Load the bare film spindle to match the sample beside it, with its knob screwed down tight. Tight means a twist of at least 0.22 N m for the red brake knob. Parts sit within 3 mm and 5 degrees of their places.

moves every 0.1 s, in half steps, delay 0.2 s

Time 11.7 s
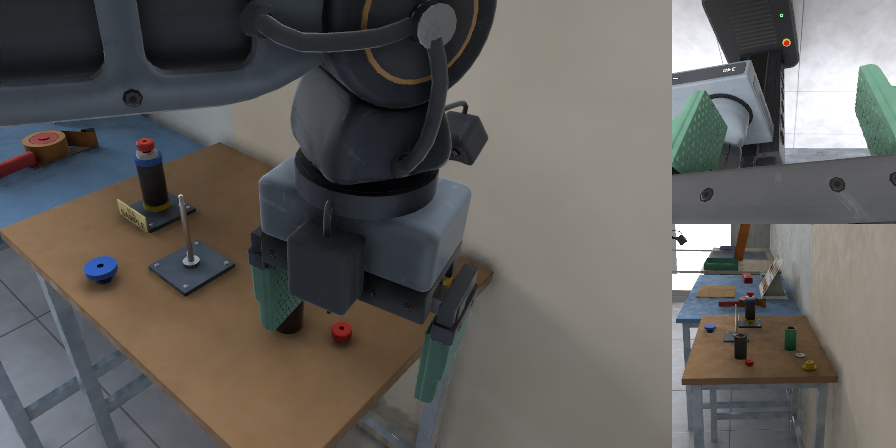C534 R502561306500600500587500450094e424518275

hold
B505500500
B516500500
B531500500
B545500500
B554500500
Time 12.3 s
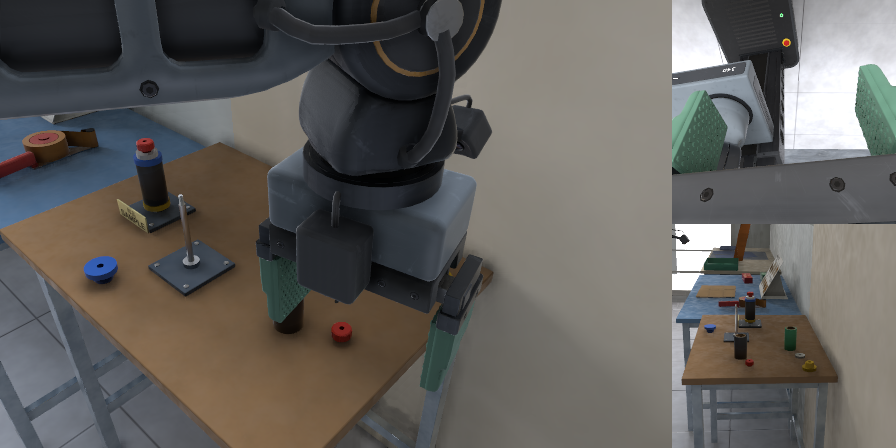C534 R505561312500600500587500450094e427518281

B558500500
B556500500
B549500500
B537500500
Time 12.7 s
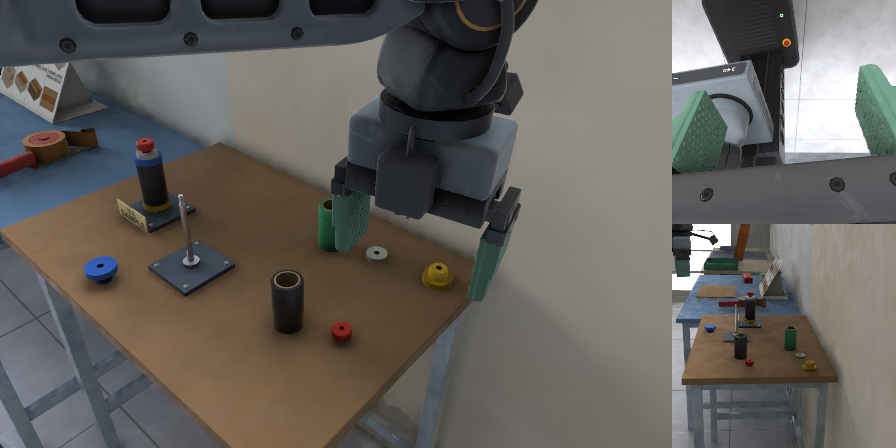C534 R517561332500600500587500450094e438518301

B522500500
hold
hold
hold
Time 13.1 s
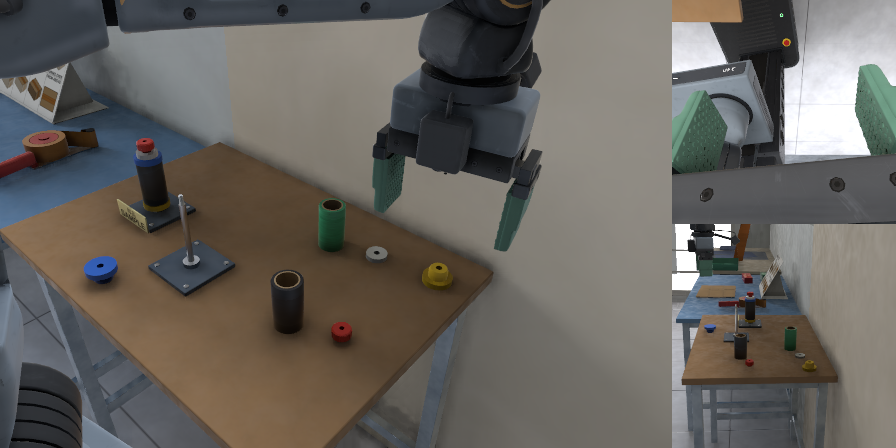C534 R522561342500600500587500450094e444518310

hold
R508514525503496498462
R515530547509494495500
R523548568513490494500
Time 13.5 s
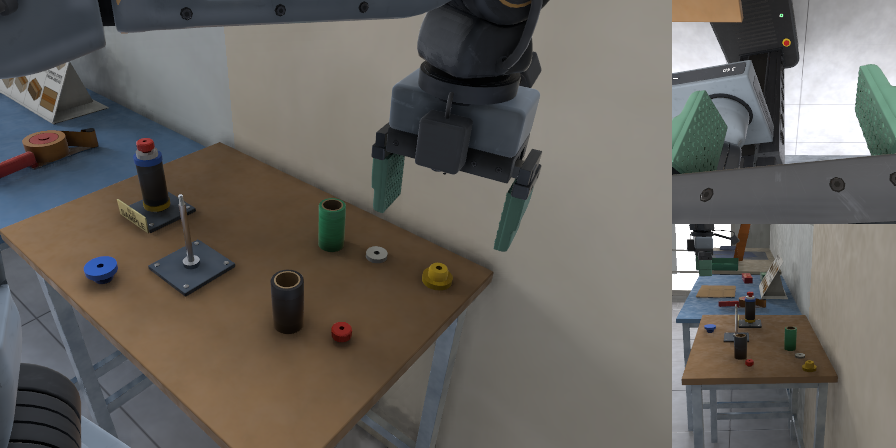C534 R522561342500600500587500450094e443518310

R526558578516488492500
R527564579518488491500
R526568580518488491500
R526572578518488491500
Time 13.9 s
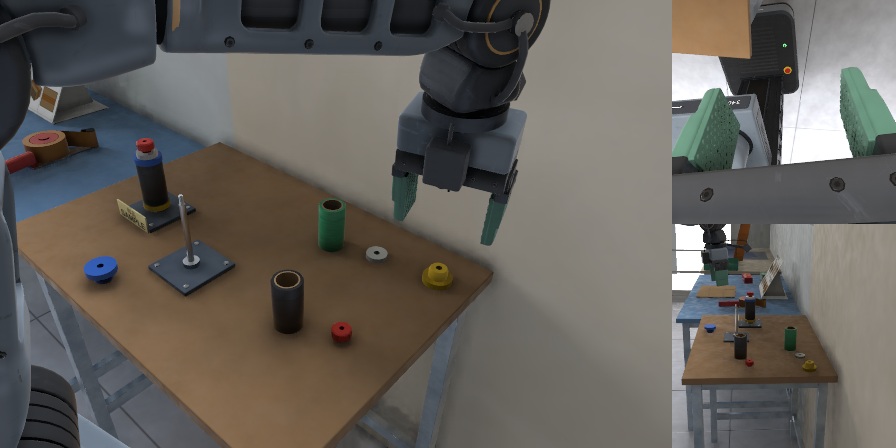C534 R527573358505599512591500458064e449519314

R525574576518488491500
R524574574519488493500
R525574576519488493500
R525574576521488492500
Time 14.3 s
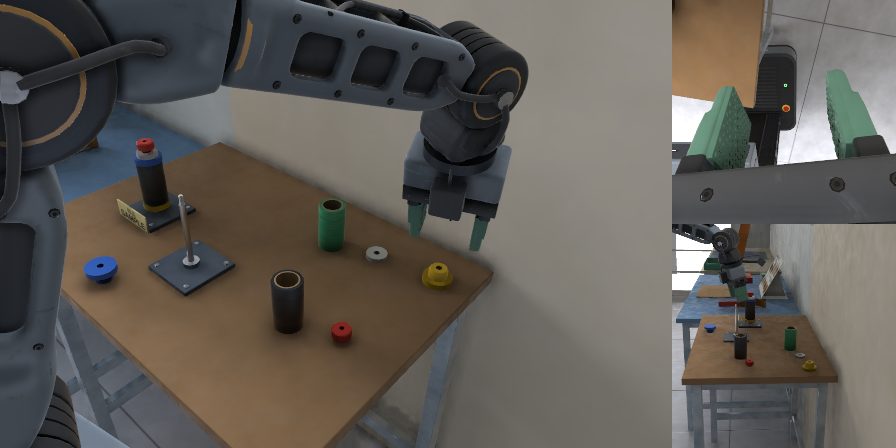C534 R532588374509597525594500466056e457522320

R523574577521488492500
R522572575519488493500
R523572577520488495500
R524574574520488495500
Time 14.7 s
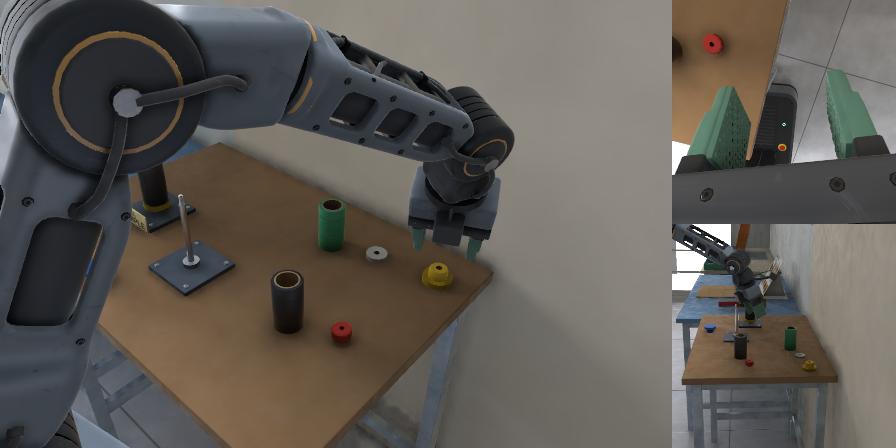C534 R537602388510592537596500473056e464525325

R526574573520488495500
R526574573518486496500
R524572574518486496500
R523572573521488496500
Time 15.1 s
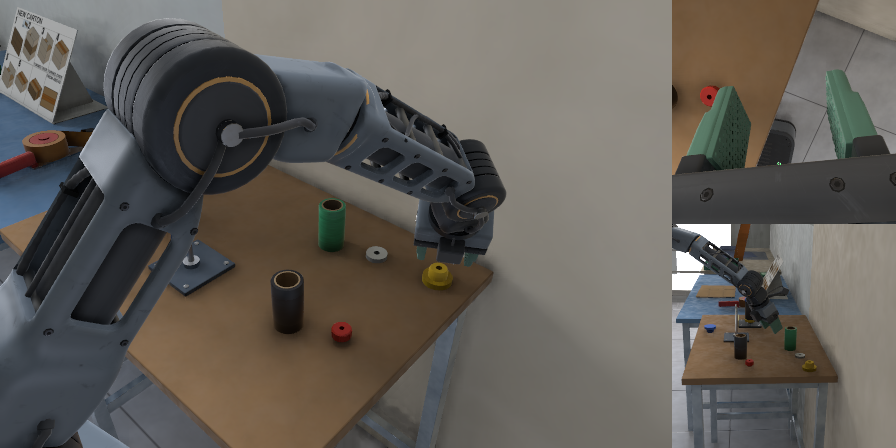C534 R541617404509586550598500482056e475534334

R520572572521488496500
R523574573520488497500
R523572573520488497500
R523566568520490497500
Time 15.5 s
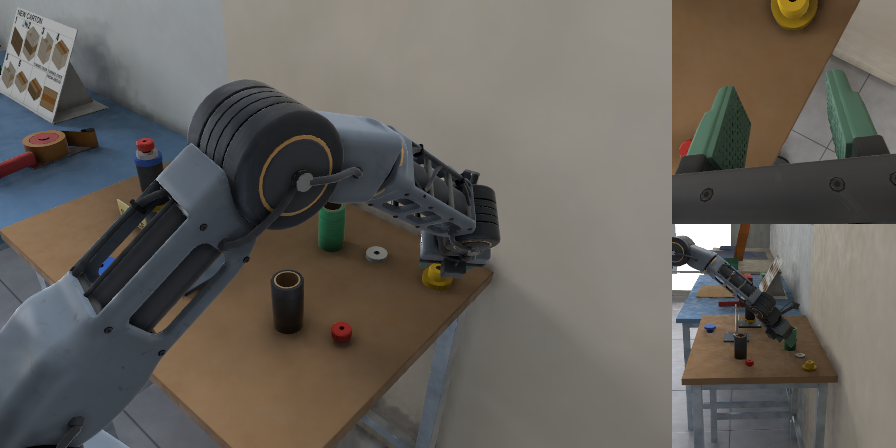C534 R546635422505578563600500493056e487552346

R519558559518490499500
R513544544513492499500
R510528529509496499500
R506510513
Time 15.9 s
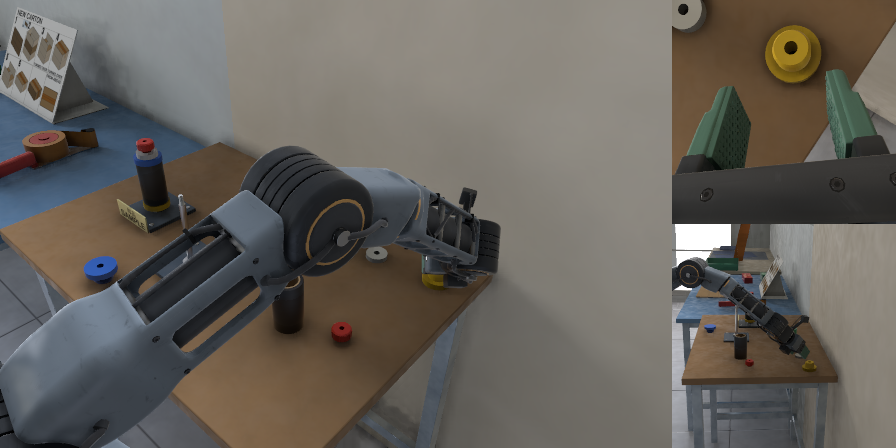C534 R550647434500570572600500500056e493569352

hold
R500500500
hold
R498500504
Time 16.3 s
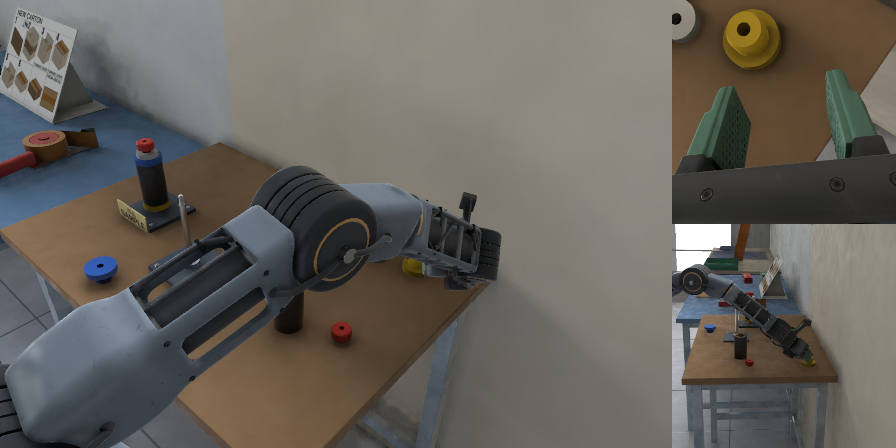C534 R551649435500568573600500500056e494572353

R489500513
R477500528
R465504542
R462508553
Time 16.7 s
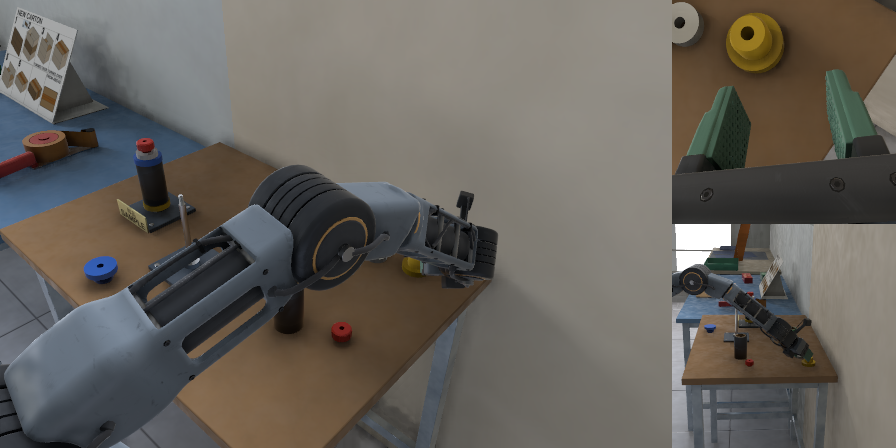C534 R549649438500568573600500500056e493572355

R472522554
R488534549
R497538542
R500532535
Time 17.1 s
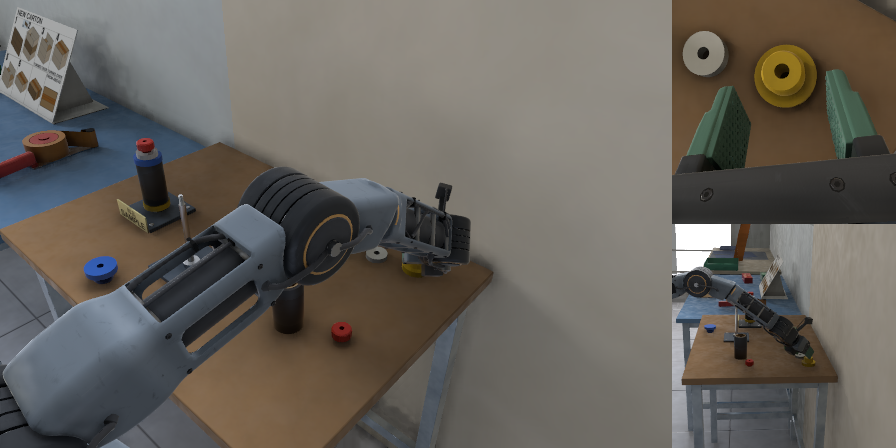C534 R543653449500569573600500500056e490578360

R499522526
R501514518
R501508509
hold
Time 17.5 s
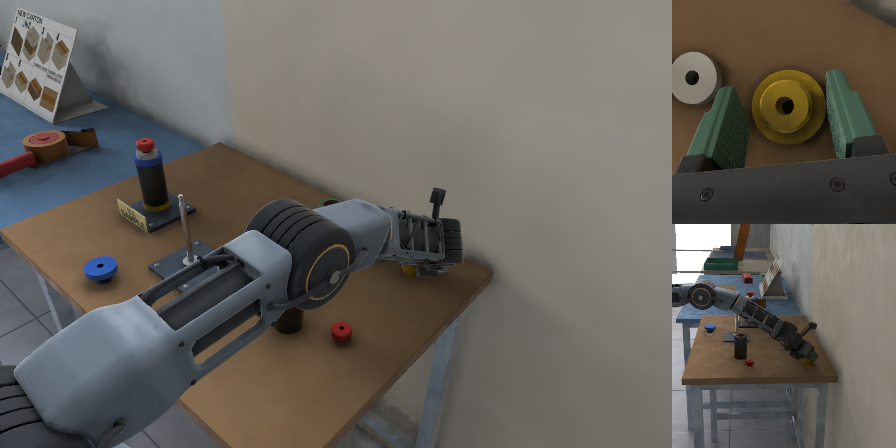C534 R543658455500569573600500500056e489589363

hold
hold
R502500499500500500460
R502500499500500500460
R500500500500500500460
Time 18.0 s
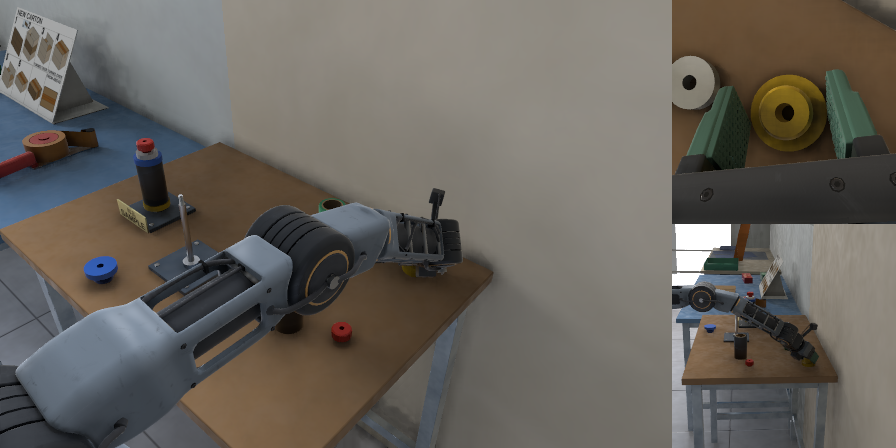C534 R543659455500568573600500500056e489589363

R500500500500500500460
R500498500500500500460
R500500500500500500490
R500500500500500500490
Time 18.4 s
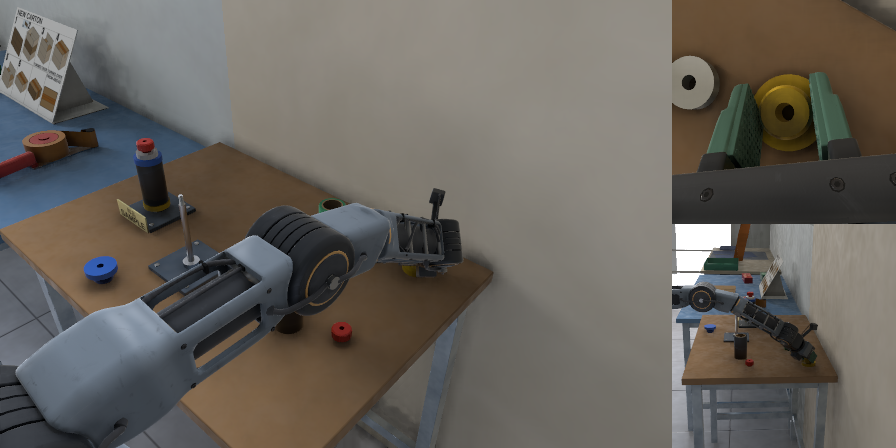C534 R543659455500568573600500500036e489590363

R500500500500500500490
R500488500
R499468498
R481446500500496500500
R451432500500490500500
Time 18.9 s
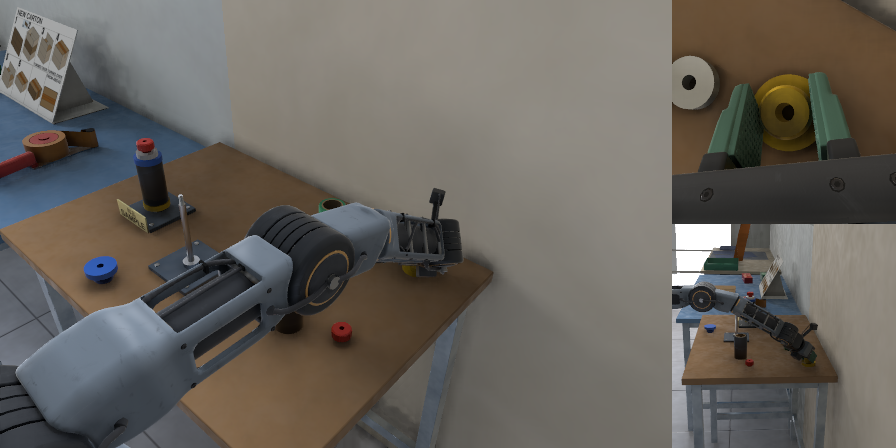C534 R543657455500568573600500500035e489587363

R420432499500486500500
R403440498500484500500
R396450495500482500500
R393454497498480501500
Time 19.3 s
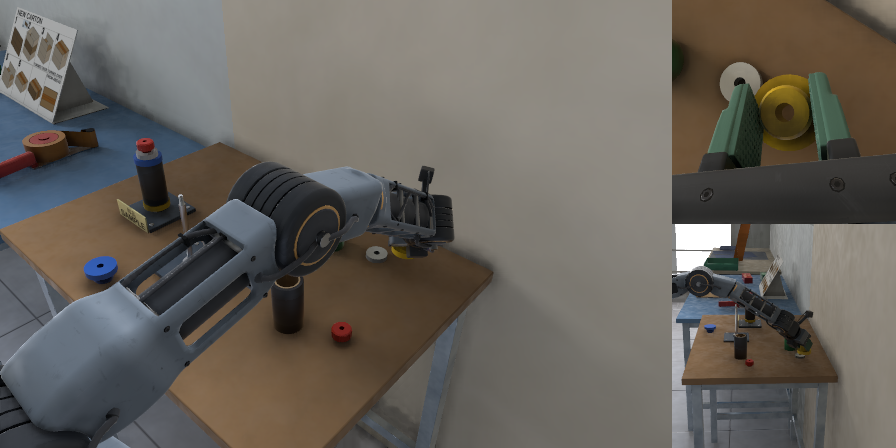C534 R531644455495568573600499507035e483568362

R393454497498480501500
R391454498500480500500
R391456498501480502500
R391456498499480503500
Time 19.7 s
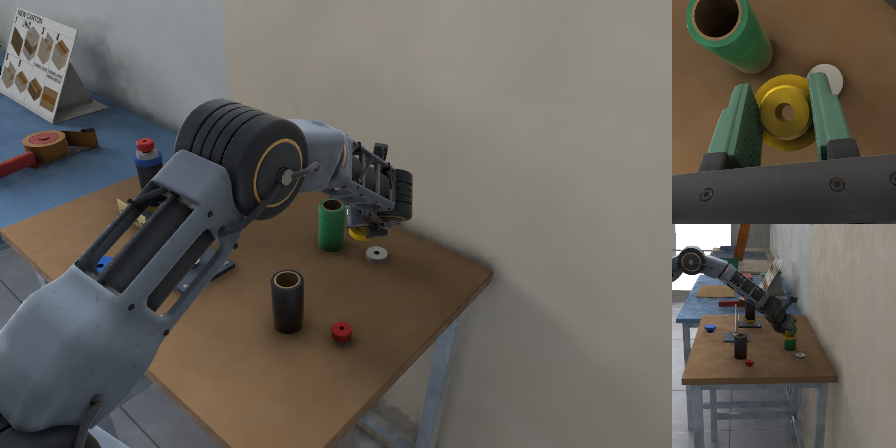C534 R509634454486569571598499520035e473553360

R391458498498480501500
R393456497500480500500
R393456497500480500500
R393454497501480502500
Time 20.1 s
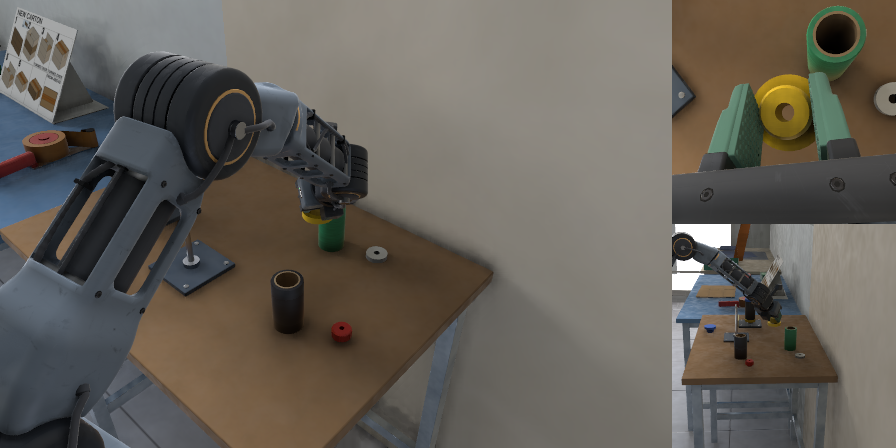C534 R487625453476569569594500533035e463543357

R393454497501480502500
R392456496500480500500
R390460497498480501500
R389466498498480501500
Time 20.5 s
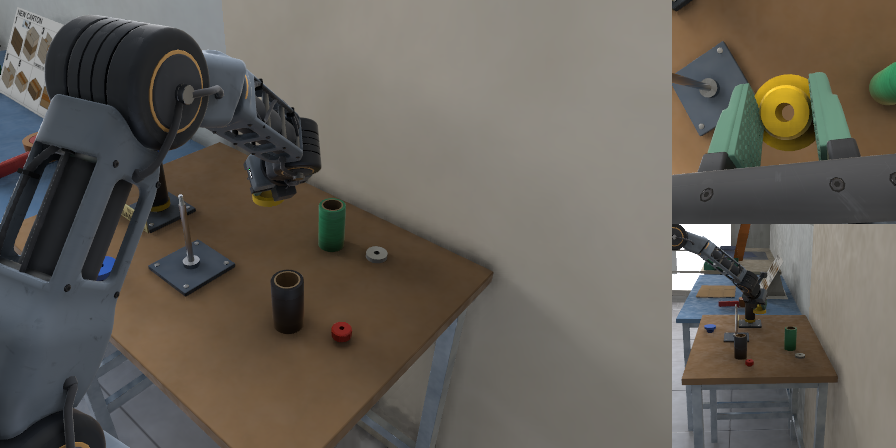C534 R464615453466568565589500546035e453535353

R390482497500480500500
R394502494500482500500
R411520496501484502500
R441528499501486502500
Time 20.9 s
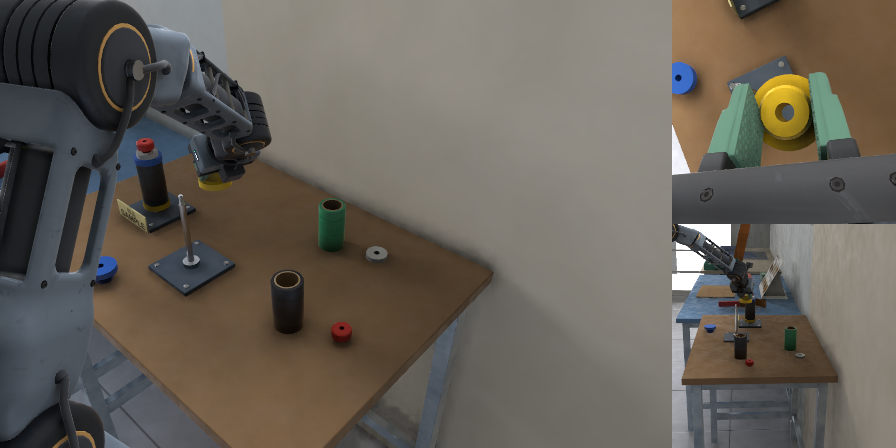C534 R444610452459568560582500557035e447532351

R471524499
R490512499500496500500
hold
hold
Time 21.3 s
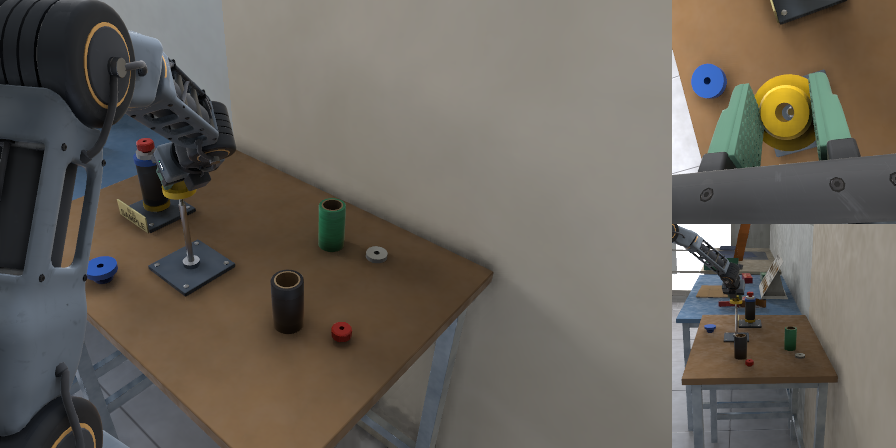C534 R430615451453568556577500564035e443534354

hold
R503502501
R503506501
R501516502
R501526502
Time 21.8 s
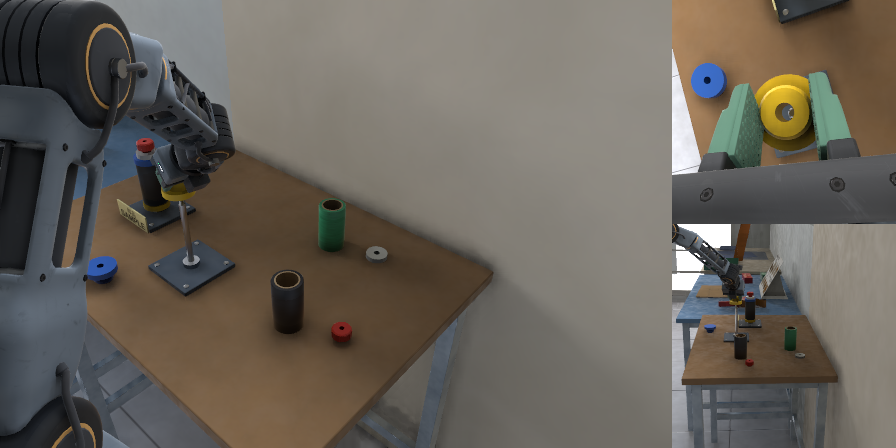C534 R430615451452568556576500565035e443534354

R500530500
R502532499
R501542497
R500554500
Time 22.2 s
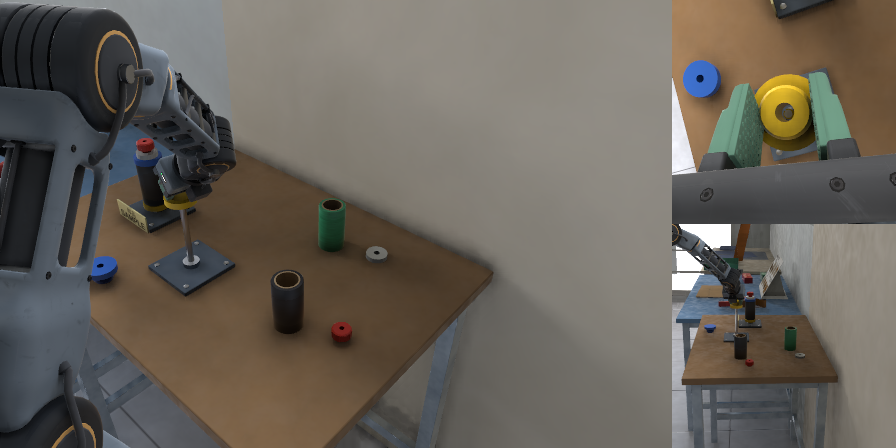C534 R430621451452568556576500565035e443536357

R500562500
R499564498
R499566498
R499568498
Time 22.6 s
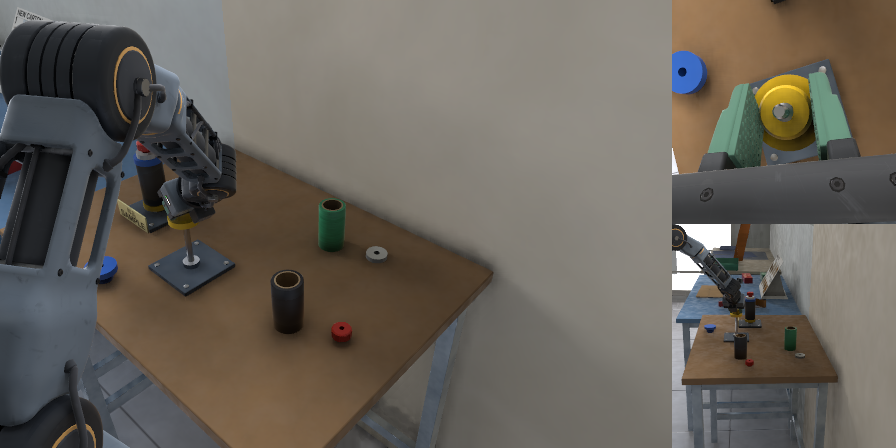C534 R430634451453568556576500565035e444542362

R500564500
R500560500
R500550500
R500538500
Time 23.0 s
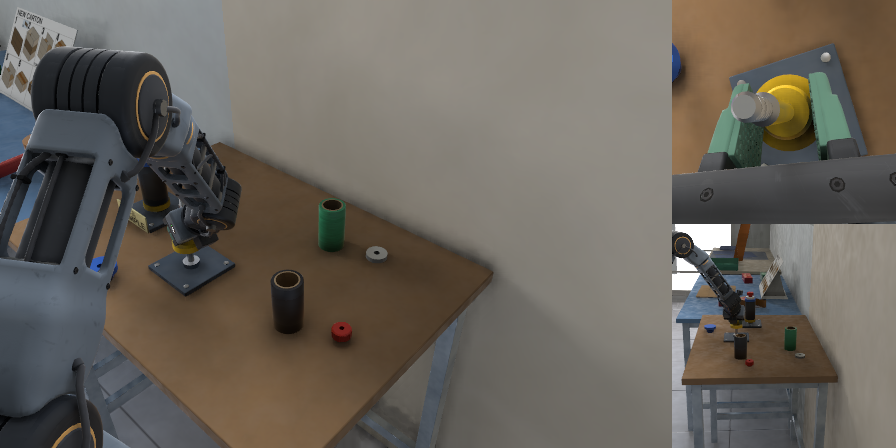C534 R430647451452568556576500565035e445549369

R500524500
R500516500
hold
hold
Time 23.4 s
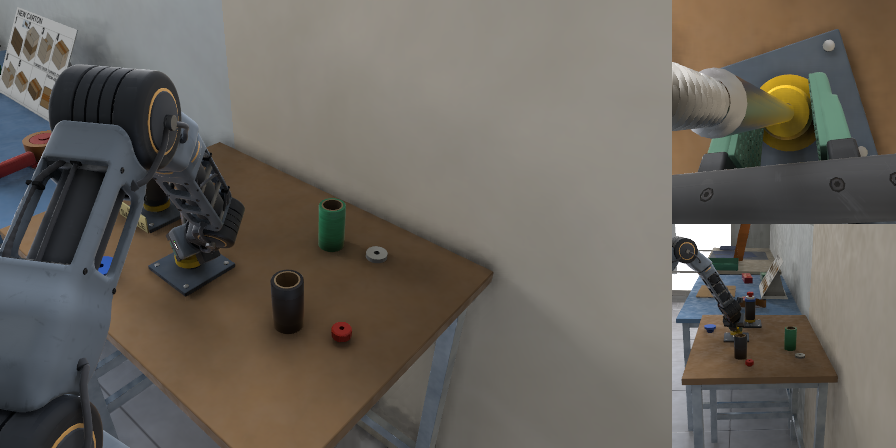C534 R430654451452568556576500565035e446553372

R500502500500500500539
hold
hold
hold
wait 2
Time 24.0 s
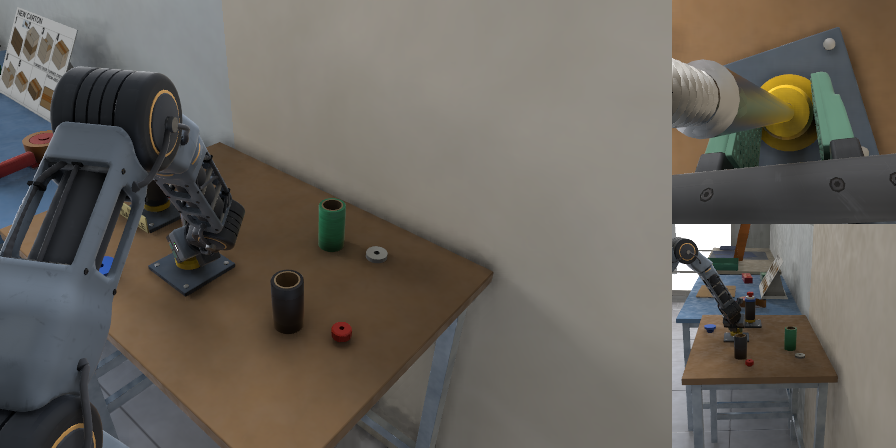C534 R430654451452568556576500565047e446553372

hold
hold
R501496497
R509486488
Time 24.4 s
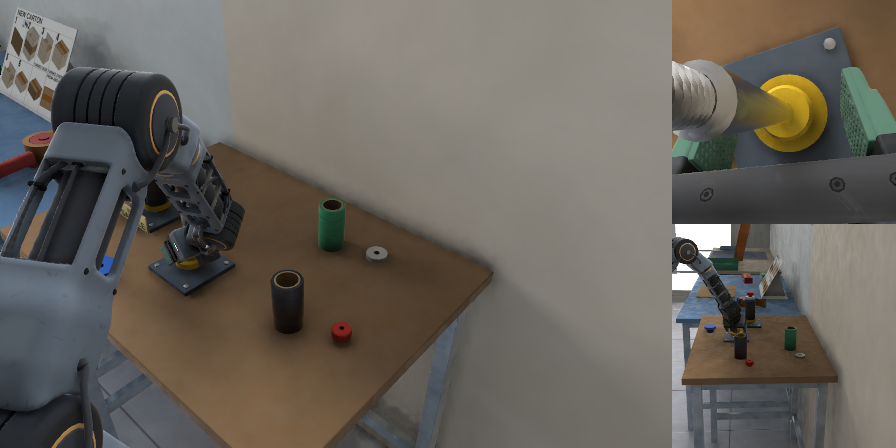C534 R430654451452568556576500565074e446553372

R521472478499500498500
R542458461494500494500
R559452448487500489500
R571456443478500483500
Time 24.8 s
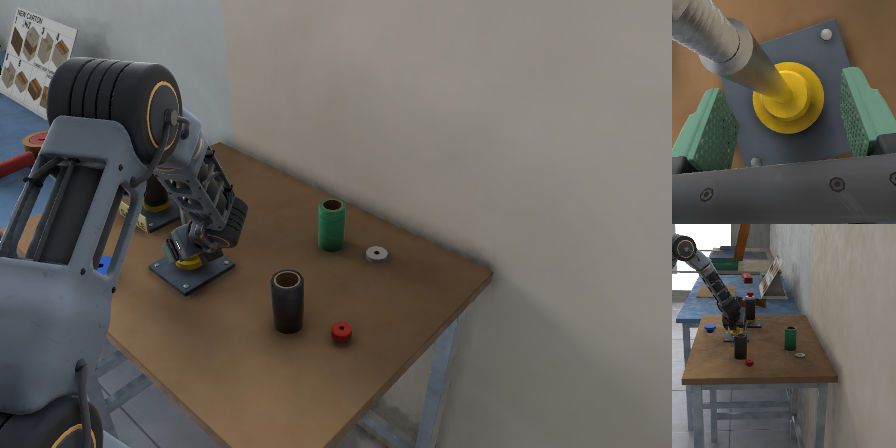C534 R434649447454570555576500565074e447548367

R574464445473500479500
R572470449471500475500
R570474450471500475500
R570478453471500475500
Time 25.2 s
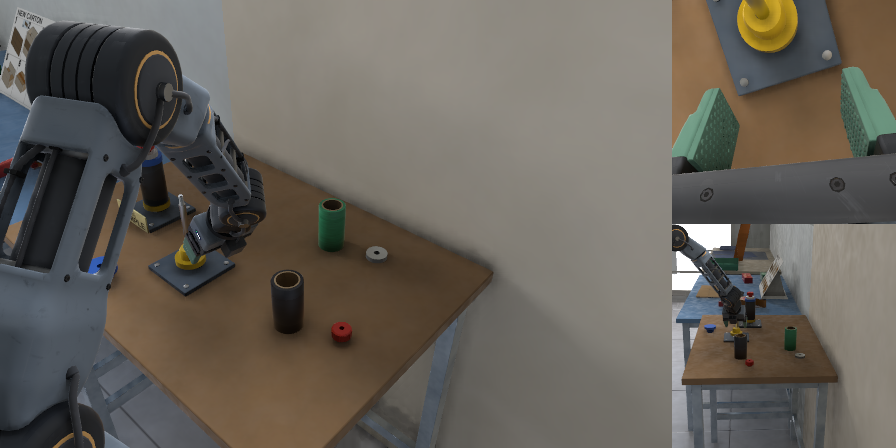C534 R449640435464584542576500565074e450538357

R572480454470500474500
R574482453468500475500
R575486450468500475500
R573492451471500475500
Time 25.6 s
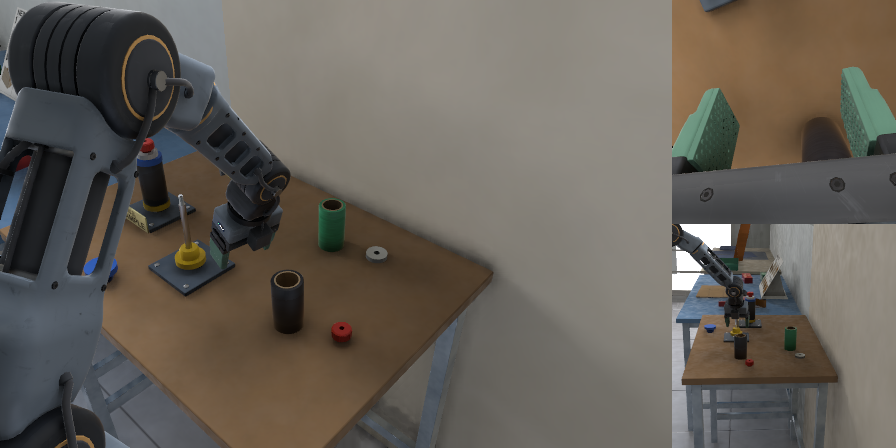C534 R464636425480595523576500565074e452534352

R570496453474502476500
R558500460476502480500
R545502470482500485500
R526502484490500492500
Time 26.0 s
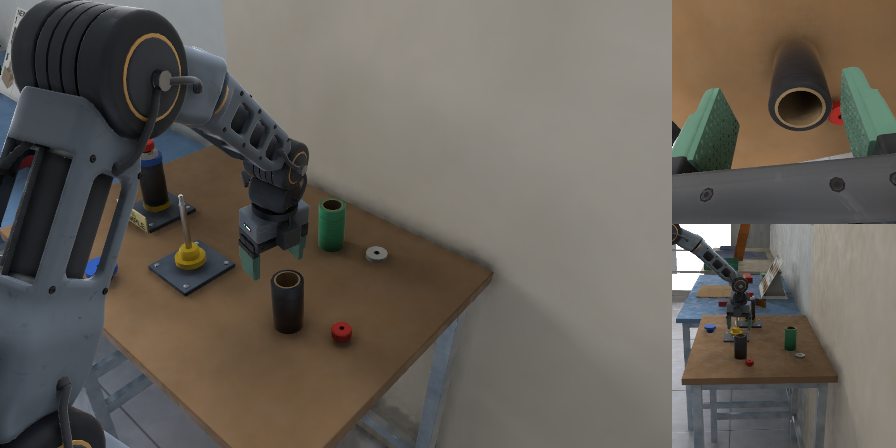C534 R478635416496600505577500564074e454534351

R509502495495500496500
hold
hold
R500512500
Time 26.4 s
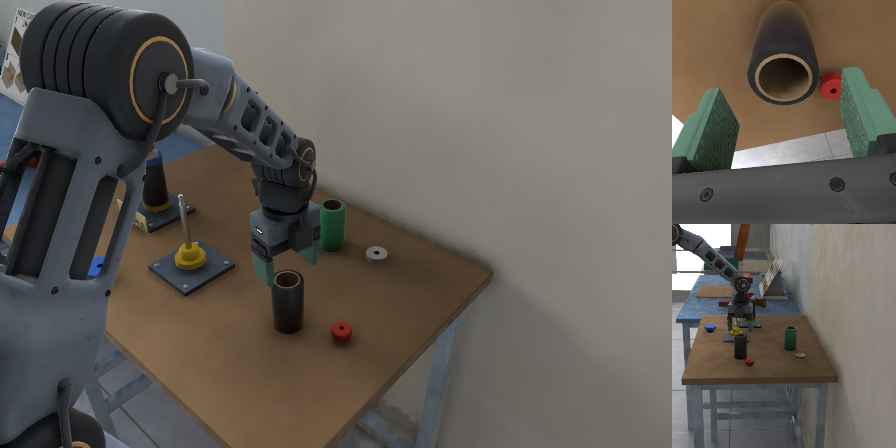C534 R481635414500600500576500565074e455535351

R500524500
R500536500
R500540500
R500534500
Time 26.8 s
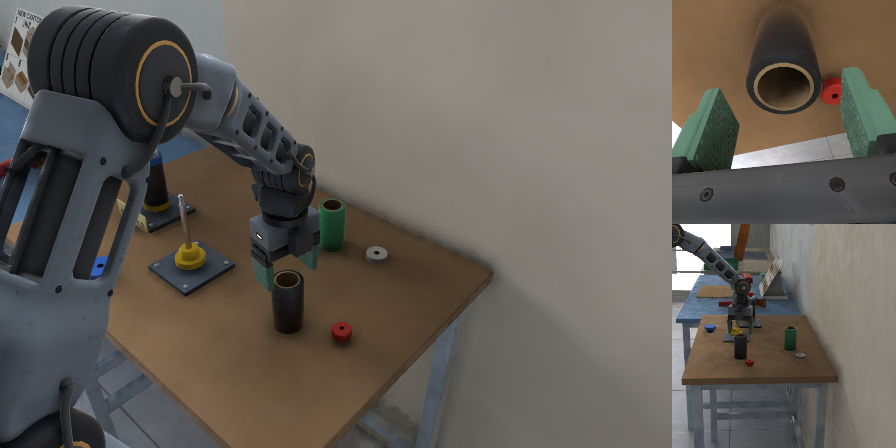C534 R481640414500600500576500564074e455536353

R501524502
R500512500
hold
hold
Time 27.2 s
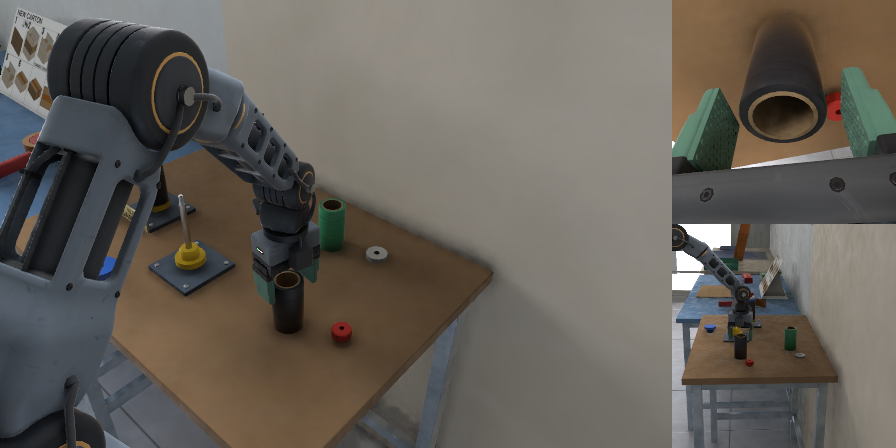C534 R482645414500600500576500564074e457539356

hold
R500500500500500500460
R500500500500500500460
R500500500500500500460
hold
R500500500500500500460
R500500500500500500460
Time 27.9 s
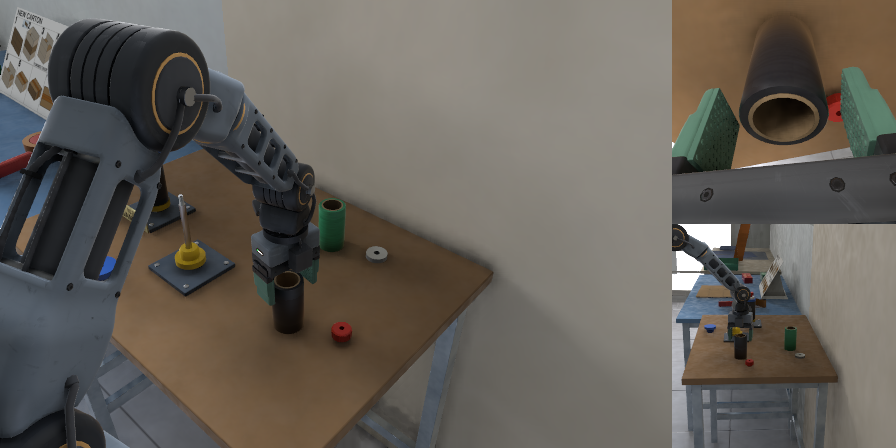C534 R481645414500600500576500564068e457539356

R500500500500500500460
R500500500500500500490
R500490500500500500490
R500472500500500500490
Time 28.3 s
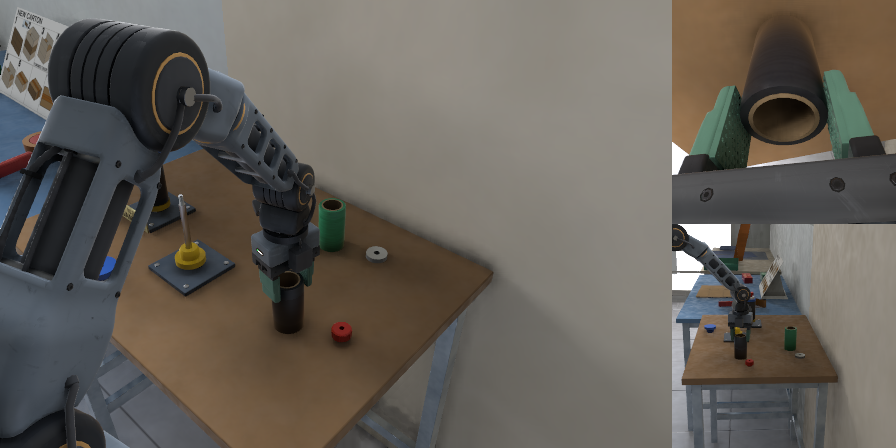C534 R481645414500600500576500564053e457539356

R492448507
R475428517
R456422531
R442426543
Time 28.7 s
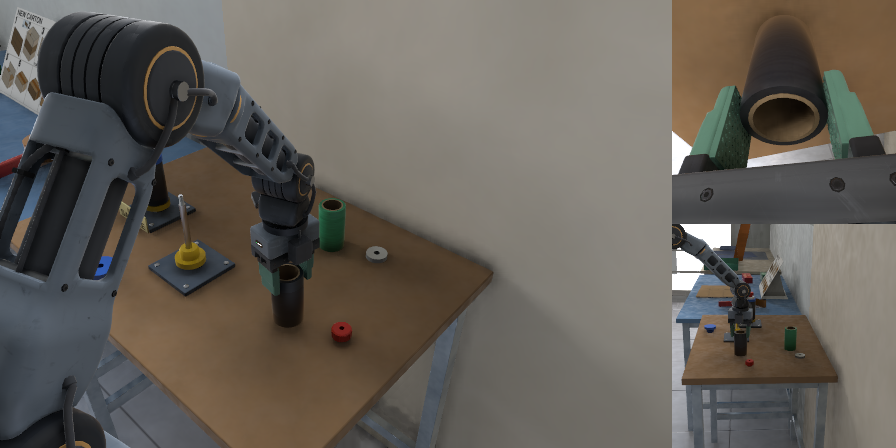C534 R481640414500600500576500564053e455536354

R435430547
R434432549
R434434549
R434436549
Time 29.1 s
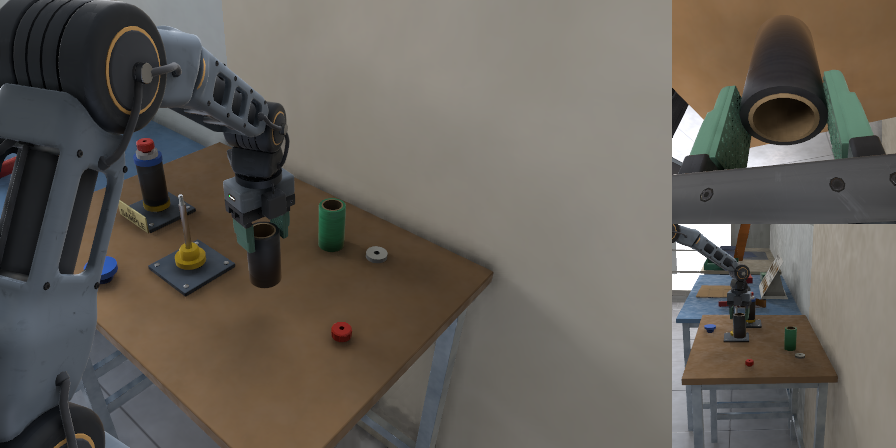C534 R470624422500600500576500564053e449533351

R434436549
R433434548
R431436549
R430440550
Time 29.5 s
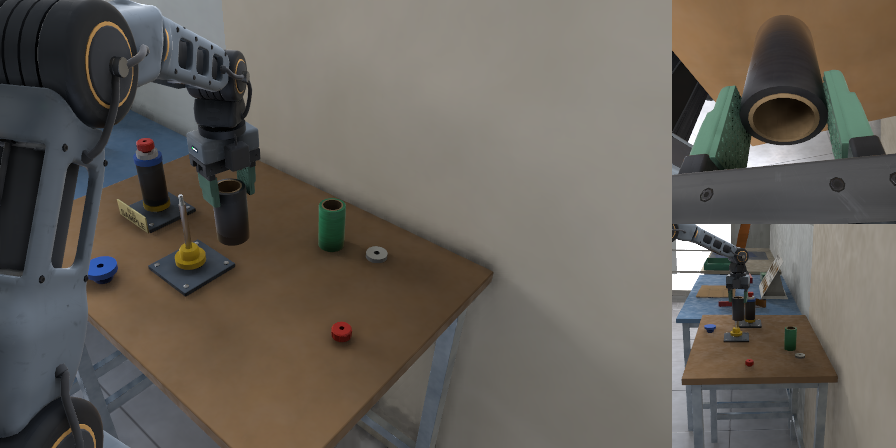C534 R454608434500600499576500564053e441534354

R431456552
R429478553
R441504545
R462524530
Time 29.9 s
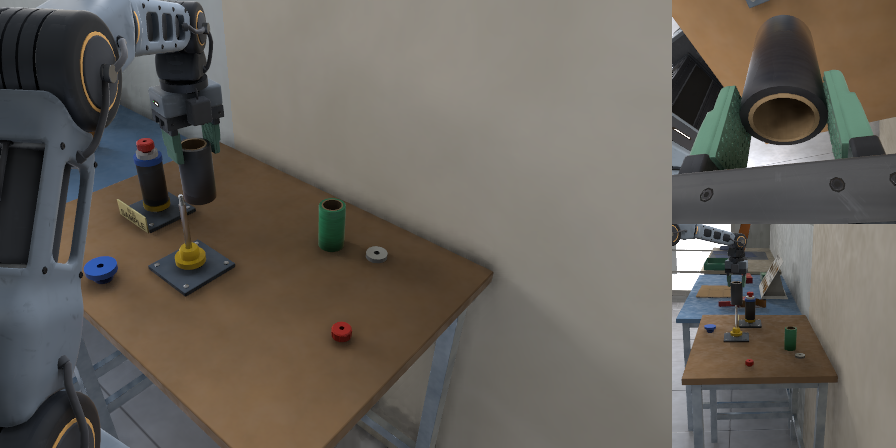C534 R439597444500600499576500564053e436540361

R482526513
R493514504
R498502501
hold
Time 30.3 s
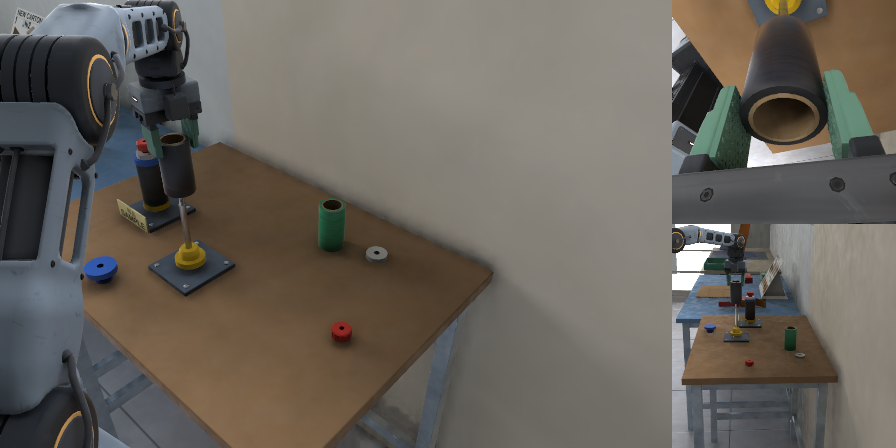C534 R432601450500600500576500565053e434544365

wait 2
R500502500
R500508500
R500526500
R499546498
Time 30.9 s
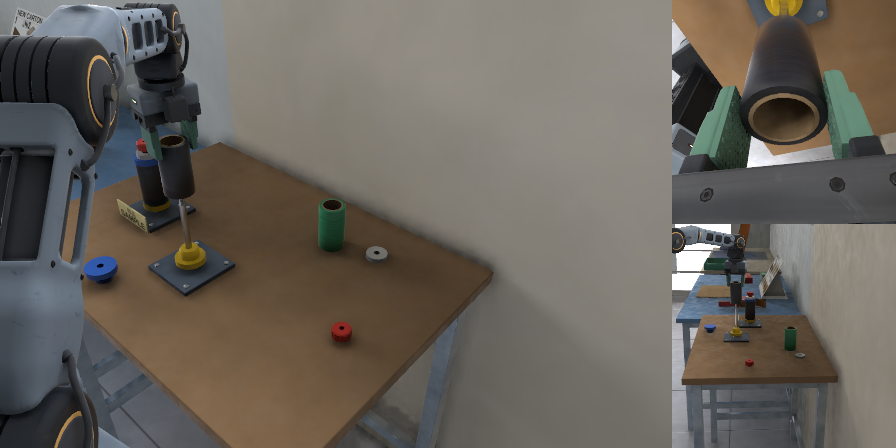C534 R432602450500600500576500564053e434544366

R499568498
R500582500
R500590500
R500588500
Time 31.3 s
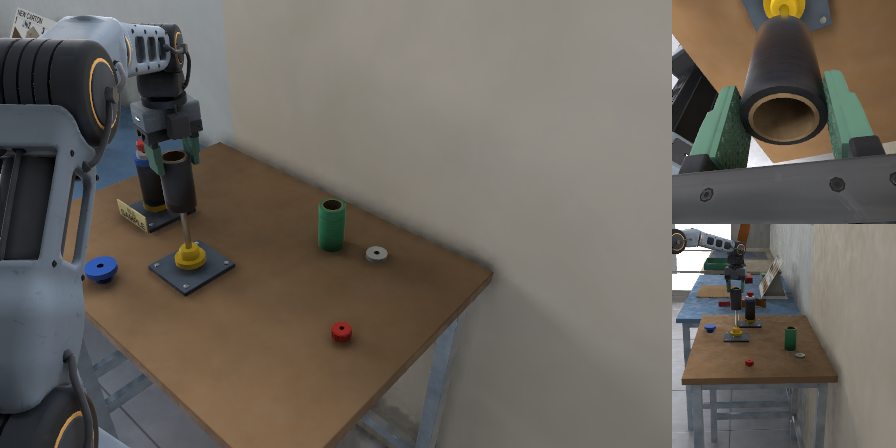C534 R431613450500600500576500564053e434546367

R500570500
R500552500
R500540500
R500536500
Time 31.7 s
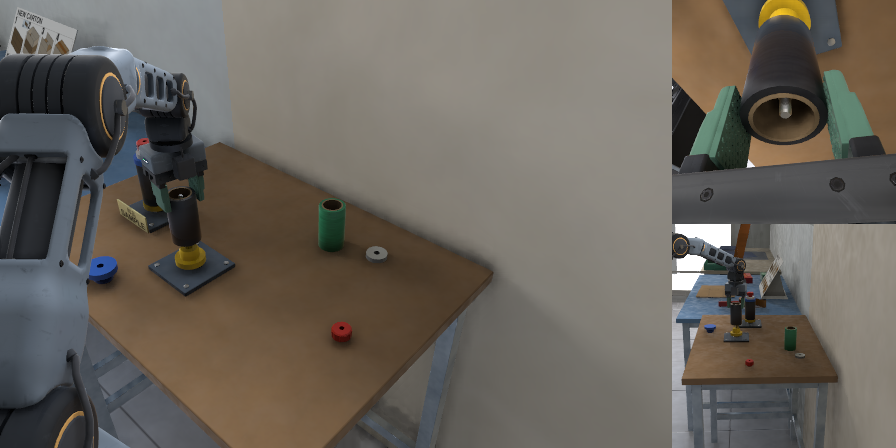C534 R431630450500600500576500564053e434551371

R500526500
R500518500
hold
R500502500
